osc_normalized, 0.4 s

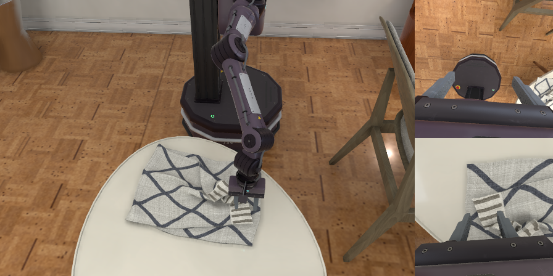R 98 -795 429, 1 -4 -100, -100 2 -1, 49. L 372 -49 875, 0 0 -100, 0 -100 0, 110. Camera 86 -1522 1489, -10 69 -71, 99 11 -3

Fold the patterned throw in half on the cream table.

[0.047, -0.023, -0.011, -0.010, 0.008, 0.155, 0.11, 0.000, 0.000, 0.000, 0.000, 0.000, 0.000, -1.00]
